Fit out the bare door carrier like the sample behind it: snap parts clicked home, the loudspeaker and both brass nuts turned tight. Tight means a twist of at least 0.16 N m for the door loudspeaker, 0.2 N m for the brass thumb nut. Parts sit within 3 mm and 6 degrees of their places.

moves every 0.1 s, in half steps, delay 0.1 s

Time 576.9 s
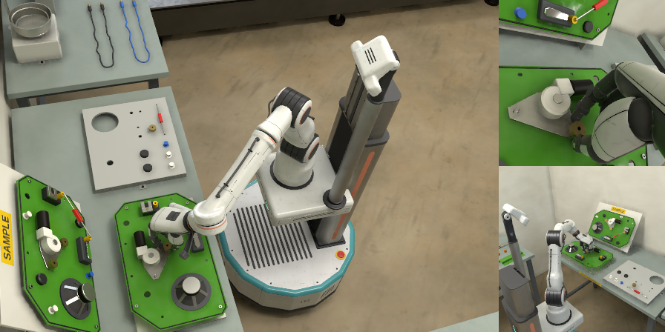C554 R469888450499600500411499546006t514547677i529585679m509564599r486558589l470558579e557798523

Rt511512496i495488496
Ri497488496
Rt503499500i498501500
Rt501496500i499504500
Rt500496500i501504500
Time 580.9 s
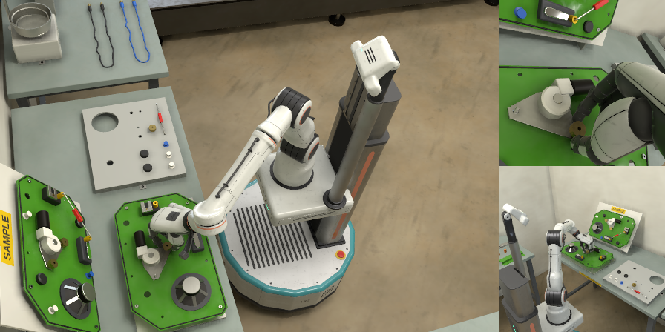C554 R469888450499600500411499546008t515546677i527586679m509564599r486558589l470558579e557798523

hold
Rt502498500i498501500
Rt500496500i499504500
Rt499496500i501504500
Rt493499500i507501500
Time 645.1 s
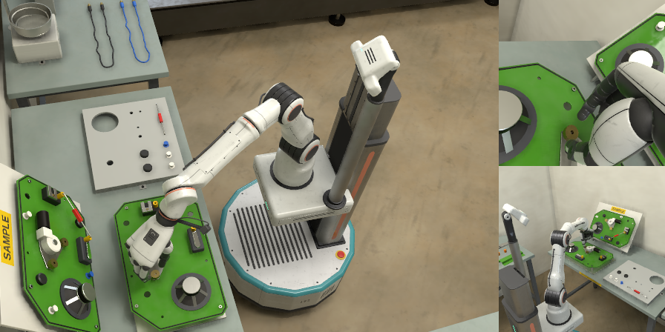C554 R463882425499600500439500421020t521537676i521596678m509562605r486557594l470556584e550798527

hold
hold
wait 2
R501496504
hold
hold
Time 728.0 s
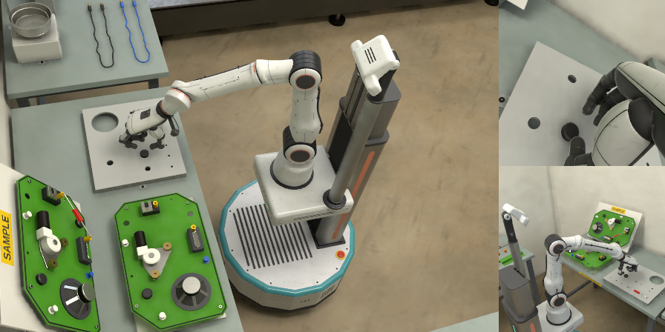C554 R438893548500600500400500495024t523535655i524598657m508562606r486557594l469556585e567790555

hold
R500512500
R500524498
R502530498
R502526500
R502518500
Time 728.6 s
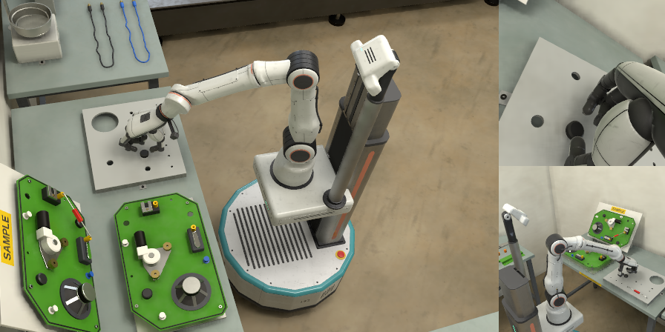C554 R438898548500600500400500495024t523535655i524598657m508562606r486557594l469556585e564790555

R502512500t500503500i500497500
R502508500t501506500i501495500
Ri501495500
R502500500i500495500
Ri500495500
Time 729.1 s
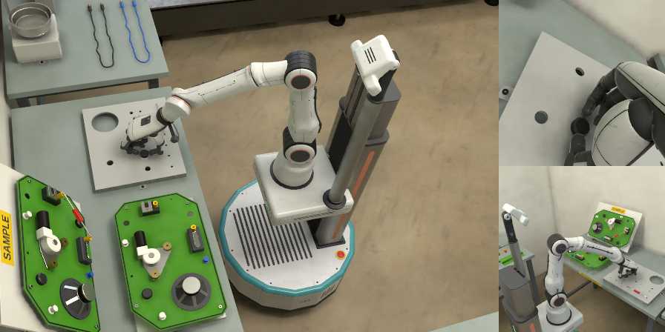C554 R438901548500600500400500495017t524540655i525594657m508562606r486557594l469556585e563790555

Rt500501500i500495500
Rt500502500i501494500
Rt500503500i500499500
Rt500500499i500498498
Rt500503498i500496497m500500498r500500498l501500498
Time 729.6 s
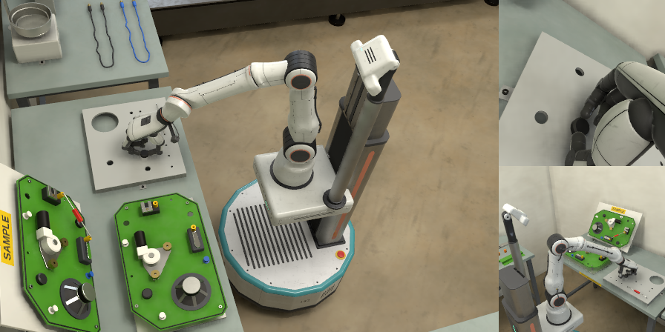C554 R438901548499600500400499495012t524542655i525589657m509562606r486557594l469556585e564790555

Rm500500496r500500496l501501496
Rm500500495r500500496
Ri501495499m500500496r500501496l500501497
Rt501504499m500500496r500501497l500500497
Rt501505499i501494499m500500496r500501497l500501497
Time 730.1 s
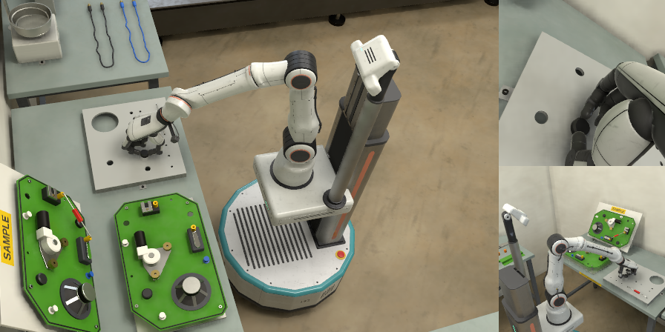C554 R438901548499600500400499495012t524542654i525588657m509562599r486558588l470557579e564790555

Ri501493498m500500496r500501497
Rt501507498m500501497r500501497l501501498
R502498500i501492497m500501497r500501497l501500498
R502486500t501508497i501491496m500501497r500501497l500501498
R502468500
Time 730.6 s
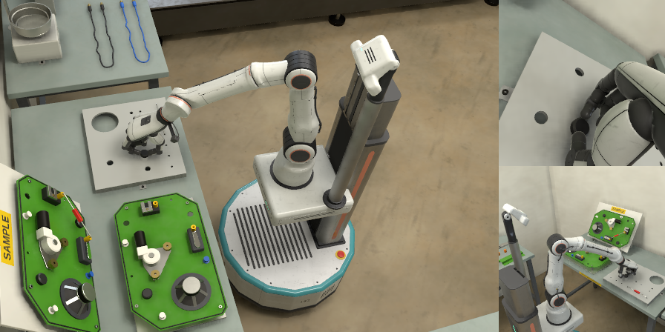C554 R438900548500600500400500495012t524542655i525588657m509563593r486559584l470558576e564790555

R504444499t501509496i502490495m500500497r499501497l500501498
R507428493500496500500
R518418477500494500500t501510496m500501498r499501497l500500498
R531418461500494500500
R542434442500492500500
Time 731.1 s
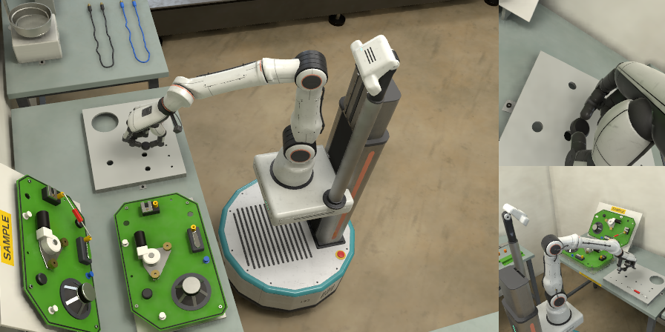C554 R441884544499600500400499493013t524542655i525588657m509564590r485560580l469559573e571789555

R553458428500490498500
R558482419500490498500
R559492417498492498500
R561498415498492498500
R561498417498490498500
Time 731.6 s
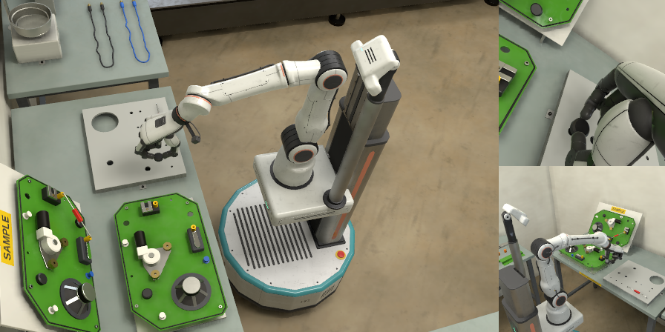C554 R456876524499600501401499485013t524542655i525588657m509564590r485560580l468559573e585789556

R561500417498490498500
R560500419498490498500
R560500419498490498500
R561504417498490498500
R559510417498490498500
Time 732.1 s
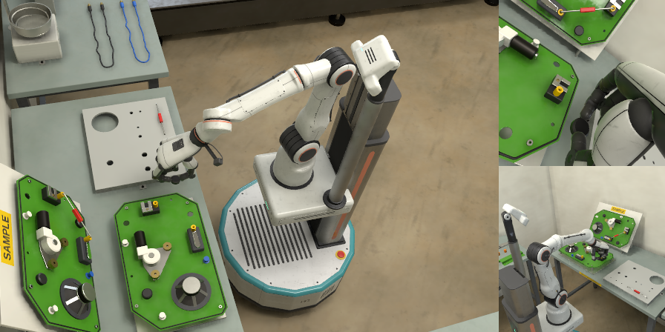C554 R474876499498600501403499476013t524542655i525588657m509564590r485560580l468559573e592791563

R558520421496492497500
R548540433496492497500
R534554453498494498500
R520556475498496498500
R508544491
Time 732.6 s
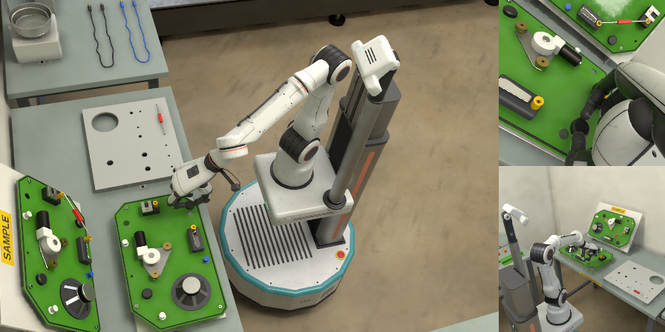C554 R485886484499600501405499470013t524542655i525588657m509564590r485560580l468559573e588790564

R502526500
hold
hold
hold
hold
hold
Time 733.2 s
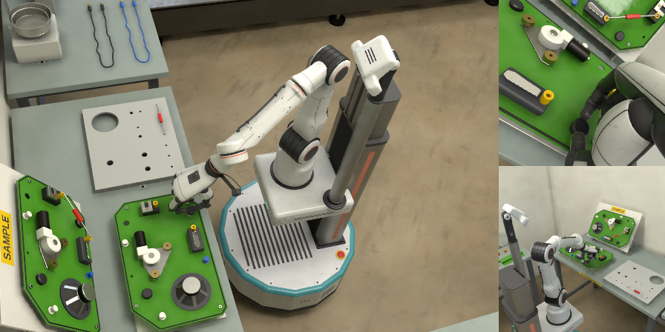C554 R485890484500600500405500470013t524542655i525588657m509564590r485560580l468559573e587790563

hold
R498500502
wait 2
Ri501491497m500500499r500501499
hold
Rt502515494i502487494r500501500
R500502502t502517493i503484492
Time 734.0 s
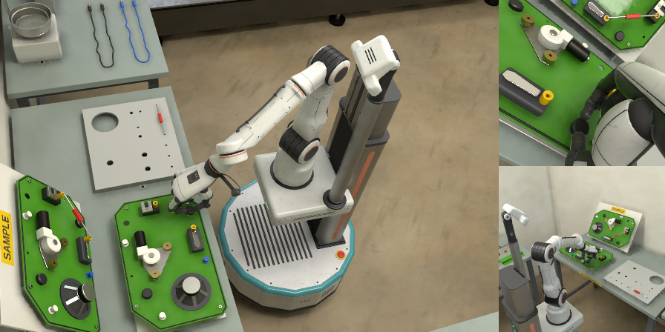C554 R485890484500600500405500470013t524542655i525588657m509564589r485561579l469559573e587790563

R500506502t502519492i503483492
R500510500
R502510500
R502508500
R500508502
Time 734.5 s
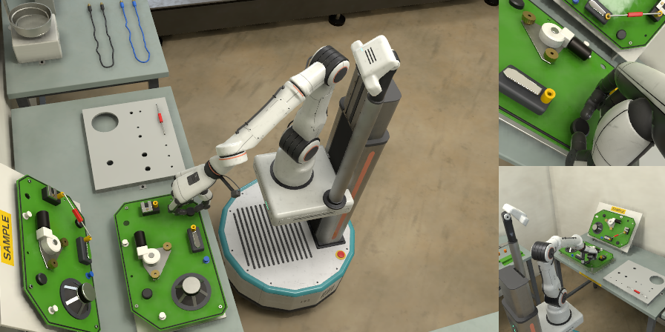C554 R485892484500600500405500470012t524542655i525588658m509564589r485561580l468559573e586790563

R500510502
R500510502
R502510502
R502512502
R502514502
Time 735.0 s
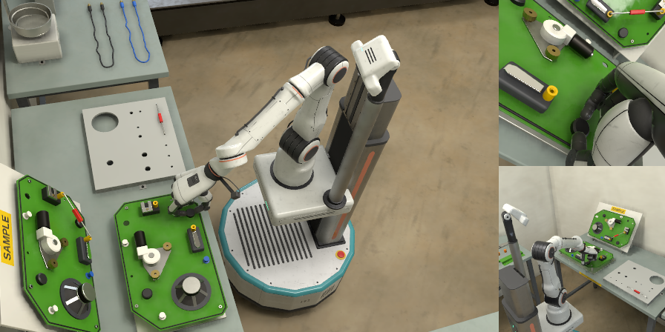C554 R485894484499600500405499470012t524542655i525588658m509564589r485561580l468559573e586790562

R502516502
hold
R500500500500500500500
hold
hold
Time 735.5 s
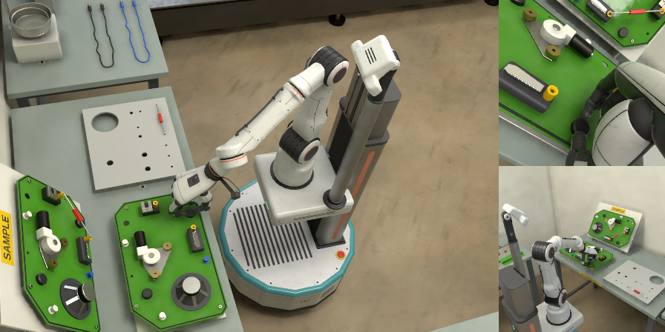C554 R485894484499600500405499470012t524542655i525588658m509564589r485561580l468559573e586790562

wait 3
R500500502t503517493
Rt502508497i502492496
R502498502t499500500i500500501
Rt500499500i500501500
Rt500498500i500502500
Rt500497500i500502499
R500494502t499496500i499503500
R500470502t499493500i498510499m500498507r500500504l500500503
R497444506t501504500i500500499m500499508r500499506l500499505
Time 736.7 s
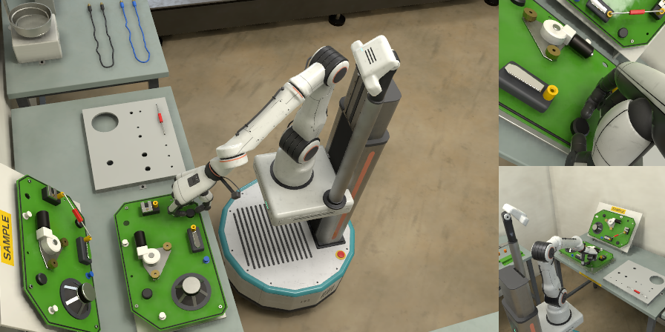C554 R485894484499600500405499470017t523539655i525591658m509564589r485561580l468559573e586790562

R484428526i500496499m500500508r501495507l501497508
R467428549t501507500i501494500m500500508r500497507l501498505
R454450569500500498500i500497500m500499507r500501505
R448472582m500499505r500501505l501500502
R446488590m500500503r500500503l501500502
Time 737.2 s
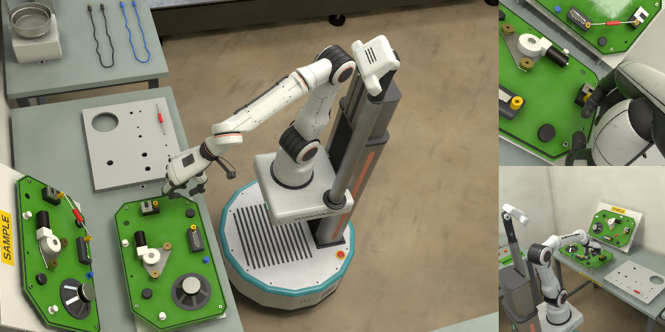C554 R477877495500600499405500470011t524544655i524590657m509562603r486558590l469556581e593791563

R450492595l501500502
R453498596r500499501l500500502
R456500594
R457502598l501499501
R461502599l501499501
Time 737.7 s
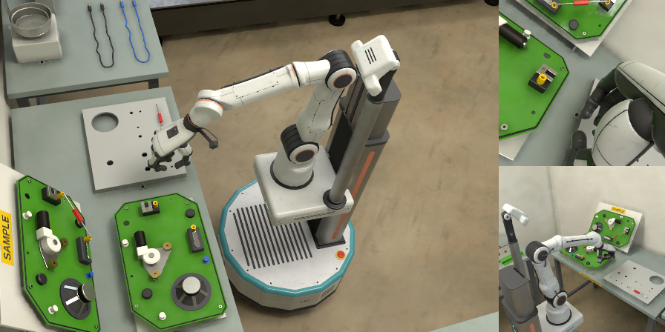C554 R465876518500600499405500470010t524544655i525590657m509562605r486557594l469556584e592790558

R465502600
R469500600
R471500601
R473500601
R475500601
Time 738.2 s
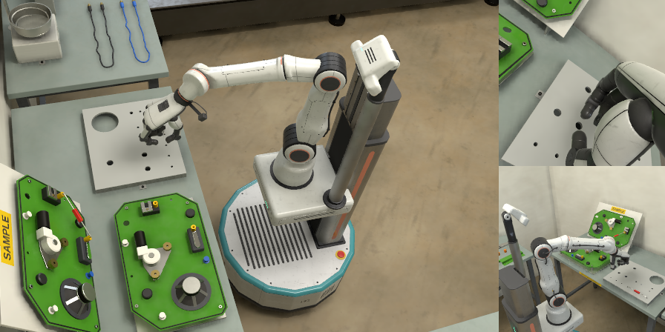C554 R455876546500600499405499470010t524544655i525590657m509562605r486557594l470555585e585789554

R479498602
R485500603
R487504603
R489514600502500500500
R492528596
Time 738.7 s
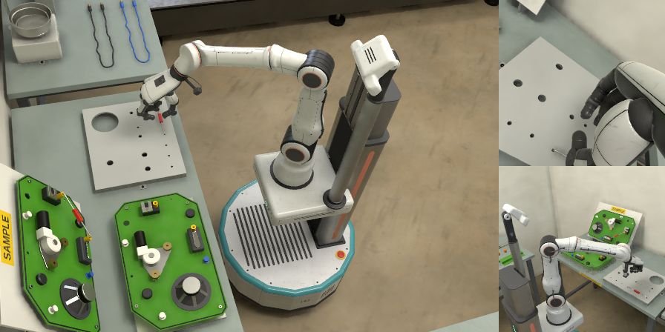C554 R450877574500600499405499470010t524544655i525590657m509562605r486557594l470555585e574789556

R495550576
R497566552
R502564527
R503548509
R502524498
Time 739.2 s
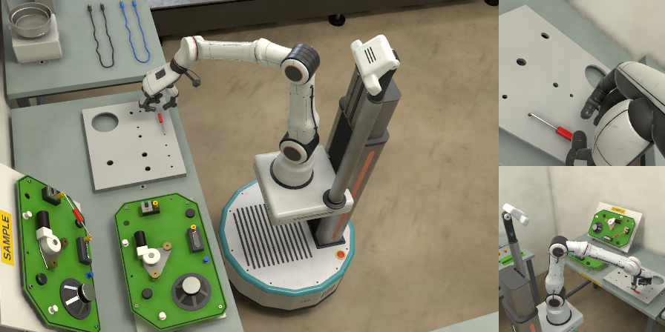C554 R448890592500600499405500470010t524544655i525590657m509562605r486557594l470555585e564791562

hold
hold
hold
hold
hold
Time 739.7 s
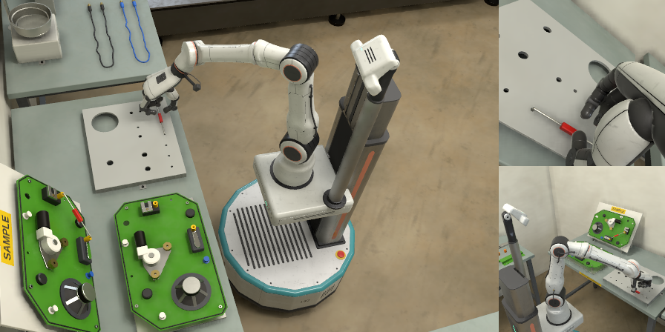C554 R448893592500600500405500470010t524544655i525590657m509562605r486557594l470555585e563791563

hold
R502498498
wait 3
R500514498
R500526498
R500532500
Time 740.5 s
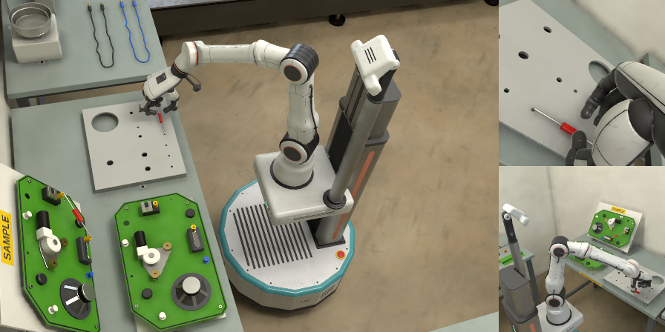C554 R448895592500600500405500470010t524544655i525590657m509562605r486557594l470555585e562791563

R500526500
R502520500
R502512500t500502500i500496500
R502508500t500505500i501494500
Ri501494500
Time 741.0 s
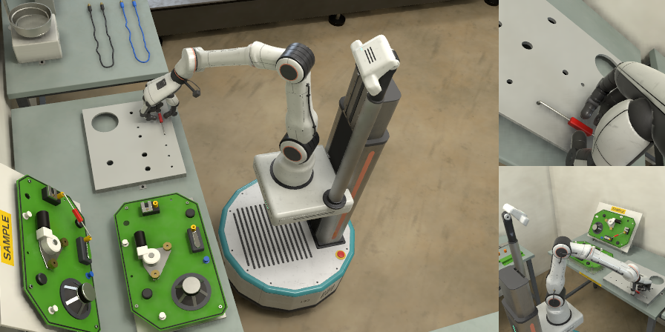C554 R448901592500600500405500470010t524544655i525589657m509562605r486557594l470555585e560791564

R500500498i501494499
Rt500502500i500494500
Rt500503500i500495500
Rt500503500i500498500
R502500500t500501498i500498498l500500499
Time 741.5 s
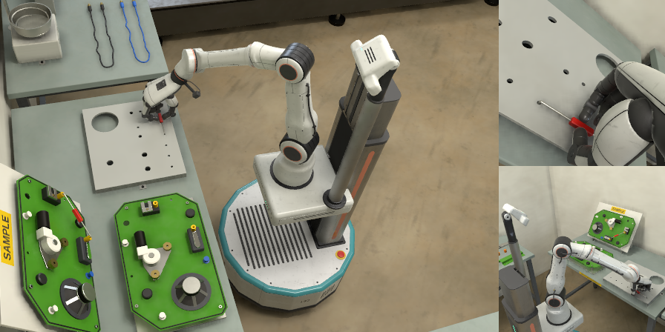C554 R448901592500600500405500470000t524549655i526580657m509562605r486557594l470555585e560791564

Rt501503497i501495497m500500496r500500496l500501497
Rt501506497i501493496l501501496
Rm500500495r500500496l501501496
Rt500507498i501493497m500500495r500500496l501501496
Rr500500496
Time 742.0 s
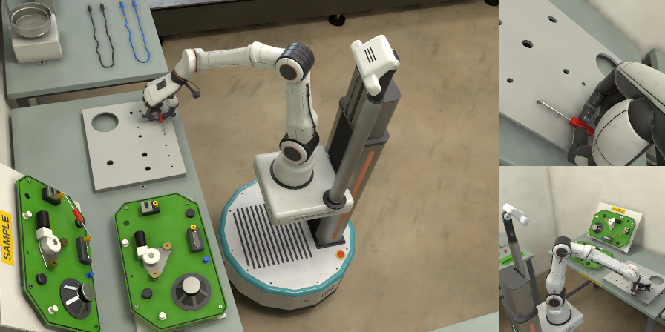C554 R448902592500600500405500470000t525551654i526579656m509562600r486557589l470556580e560791564

R502496500m500500496r500501496l500501497
R502482500m500500496r500501496l500501497
R502466500
R500454498500498500500t501506497m500500496r499501496l500501497
R501444496500496500500
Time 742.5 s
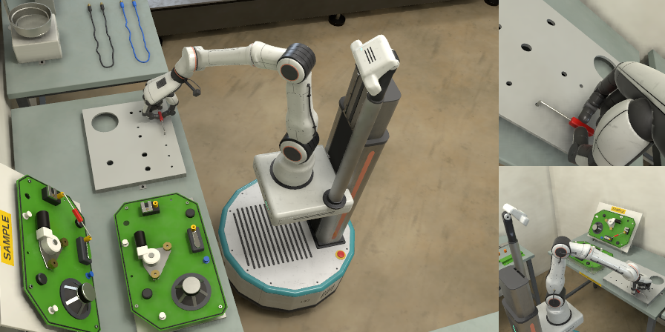C554 R448898592499600500405499470000t524551654i526579656m509562594r486558583l470558575e561791563

R501426484500492500500m500501497r499502498l500501498
R503412468500490500500
R505420444500486498500m500502498r500502499
R509440422500484498500
R510464404498484498500
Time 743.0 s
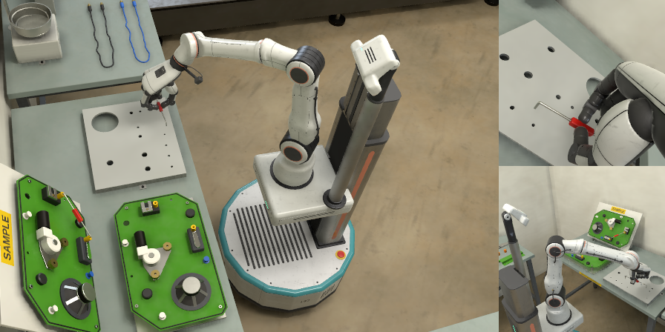C554 R449879585499600500407499462000t524551654i526579656m509564589r486560580l469559573e568790559

R511482396498484500500
R512494393498482500500
R516500393498482500500
R516500393498482500500
R518500395498480500500
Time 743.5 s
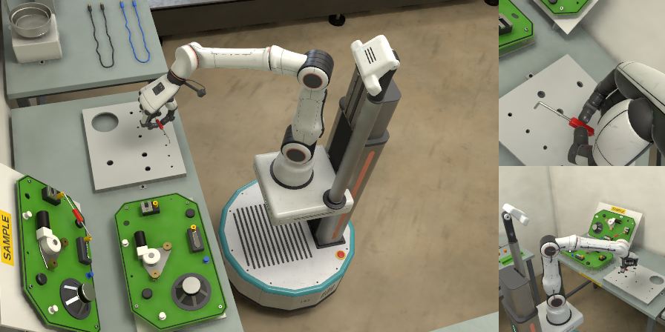C554 R452874557500600501415500448000t524551654i526579656m509564589r486560580l469559573e576789555

R520500394496480499500
R522500394496482499500
R522498394496482499500
R524496393496480499500
R524498394498480502500
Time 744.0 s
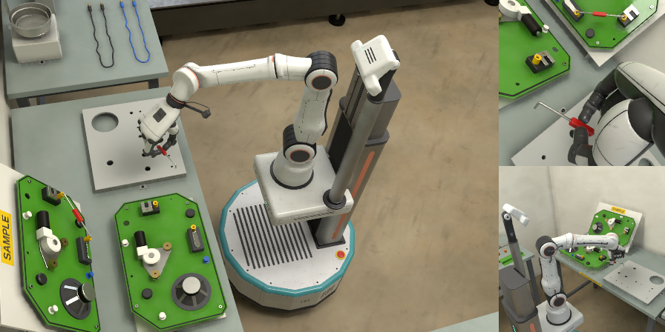C554 R457874528500600501425501434000t524551654i526579656m509564589r486560580l469559573e579789555

R526500395498482502500
R529502397496484499500
R529502397496484499500
R532500396496484499500
R533500398496484499500
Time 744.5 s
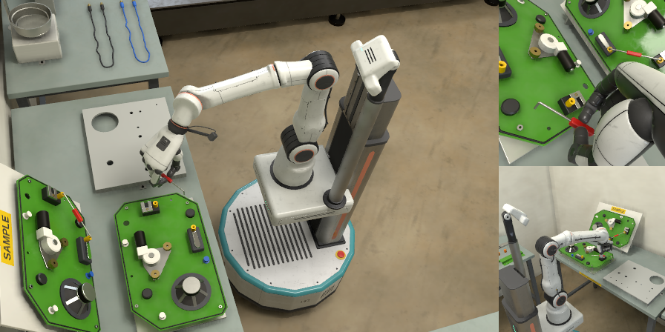C554 R465874497500600501438501421000t524551654i526579656m509564589r486560580l469559573e578789555

R532502406496486501500
R528508416496488501500
R519520446
R508530479498498500500
R503522496
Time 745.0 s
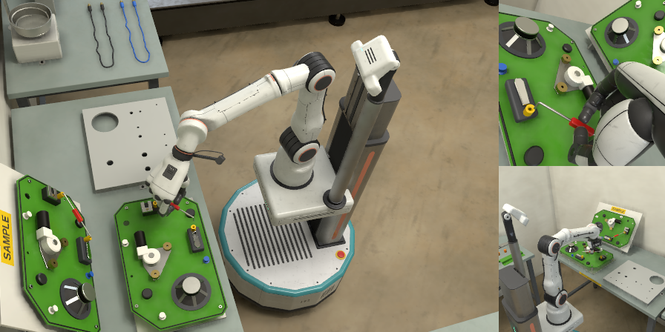C554 R472877476500600501447501415000t524551654i526579656m509564589r486560580l469559573e574789553

hold
hold
hold
hold
hold
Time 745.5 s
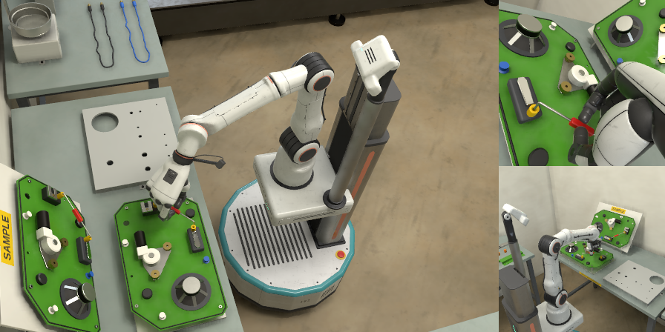C554 R472879476500600500447500415000t524551654i526579656m509564589r486560580l469559573e574789553

hold
R499498504
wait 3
R502500502
R502504500498504500500
R502506500498506500500
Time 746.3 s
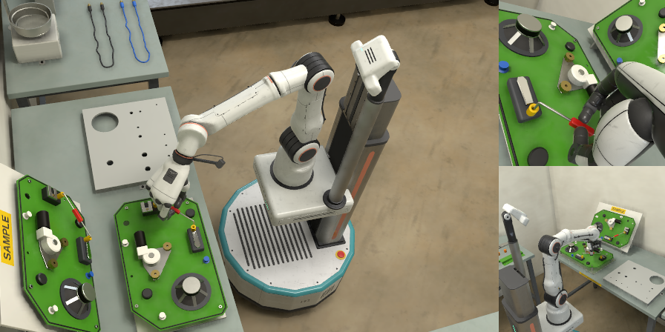C554 R472879476500600500446500416000t524551654i526579656m509564589r486560580l469559573e574789553

R504508503500504500500
R504508503
R502508500
R500508500
R502508502
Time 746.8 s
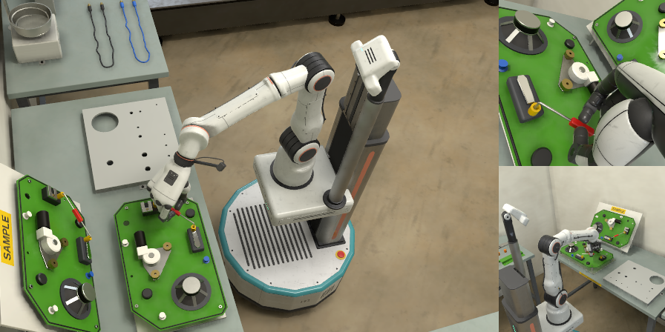C554 R472882476500600500444500417000t524551654i526579656m509564589r486560580l469559573e574789553

R502508502
R502508502
R502508502
R500508502
R500510502
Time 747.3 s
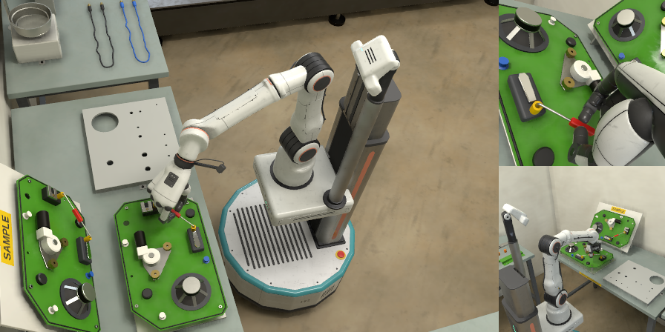C554 R472884476500600499444500417000t525551654i526579656m509564589r486560580l469559573e574789553

R501512504
R502508502
R502502502
hold
hold
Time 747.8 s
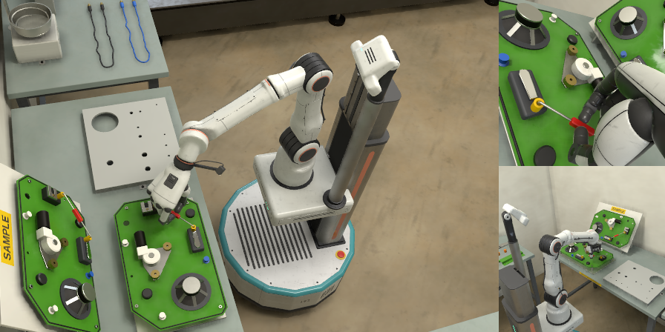C554 R472886476500600500444500417000t524551654i526579656m509564589r486560580l469559573e573789552

R502500502t501504499i501494497
R502502502t500501500i500498499
Rt500499500i500501500
Rt500499500
Rt500498500i500502500
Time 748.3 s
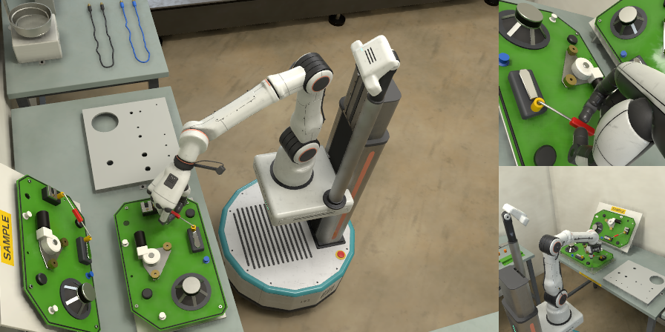C554 R472886476500600500444500417001t524550654i526580657m509564589r486560580l469559573e573789552

Rt500497500i500502500
Rt500494500i499507500m500499503r500499502l500499502
R500492500t500496500i499507500m500499508r500498506l500500504
R502468500t500499500m500499508r500499505l500499505
R502438502499502504500m499500509r500498509l501497507
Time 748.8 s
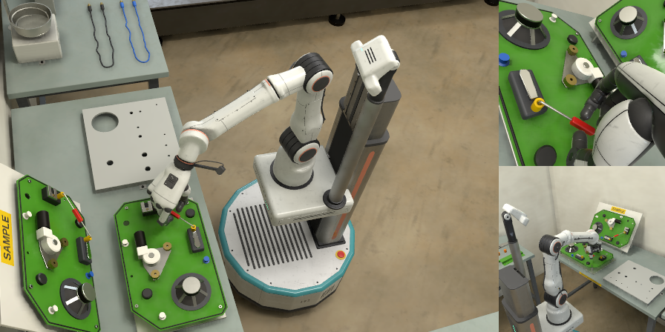C554 R472885476500600500444500417010t524544654i525588657m509563594r486559584l469559576e573789552

R499412508496506513500m499499508
R495400515490508521500m500500503r500499506l501498504
R487404530487510526500m500500503l501500503
R474416544487512530500m500500503
R462440556487514530500r500500501
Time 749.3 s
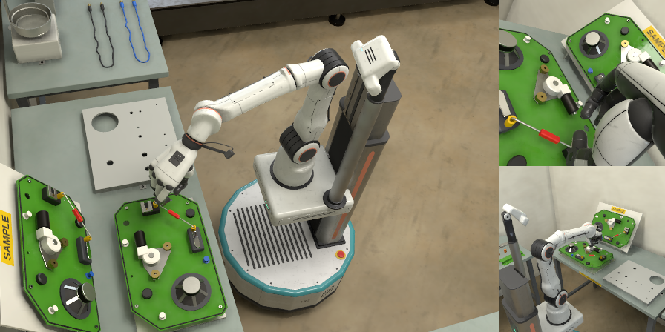C554 R468859481479597491439480423009t524545654i525589657m509562604r486557593l470556584e589790560

R453462563487514530500l500500501
R454484559487510526500m500500501
R461496550490508523500
R464502547492510521500
R466504547493510519500
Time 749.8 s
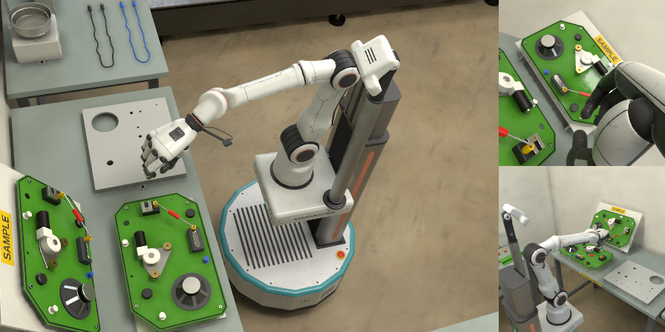C554 R456853494458589484440459432009t524545654i525589657m509562605r486557594l470556585e597791561

R466504547493508519500
R466504545493508519500
R464504545493508519500
R461504550493508519500
R458504556493510519500
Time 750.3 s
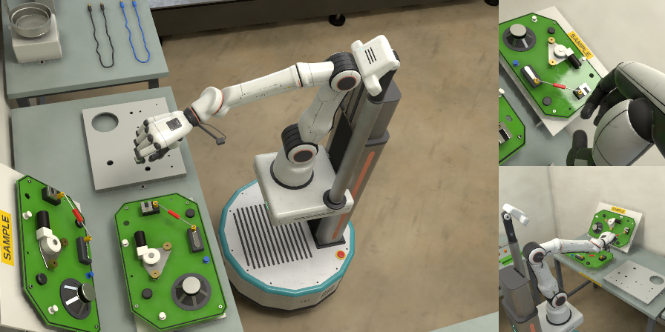C554 R446854506442579481443444440009t524545654i525589657m509562605r486557594l470556585e597791558

R461502552493508517500
R467502541493506515500
R480502525
R492500511499502504500
hold
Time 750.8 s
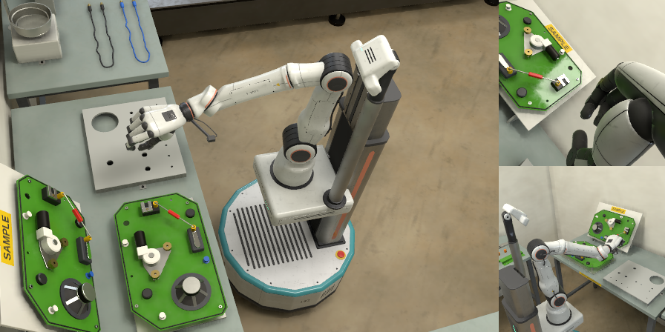C554 R437854517432570481448434446009t524545654i525589657m509562605r486557594l470556585e591790555

R502500500500502500500
hold
hold
R500498500
hold
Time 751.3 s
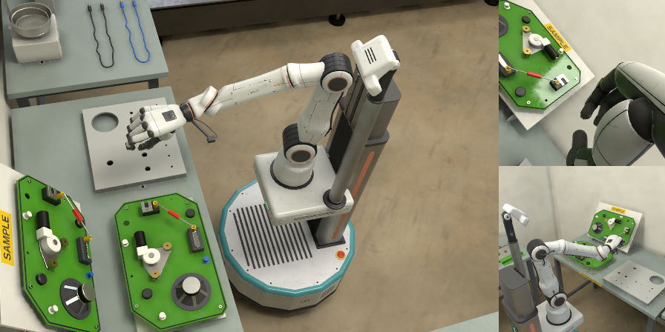C554 R437854517431570481447434446009t524545654i525589657m509562605r486557594l470556585e591790555

hold
hold
hold
hold
hold
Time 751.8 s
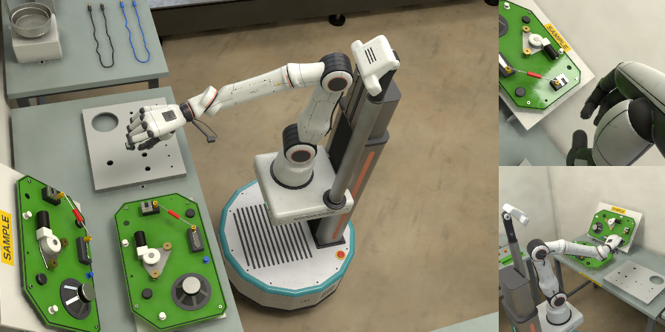C554 R437854517431570481447434446009t524545654i525589657m509562605r486557594l470556585e591790555

done
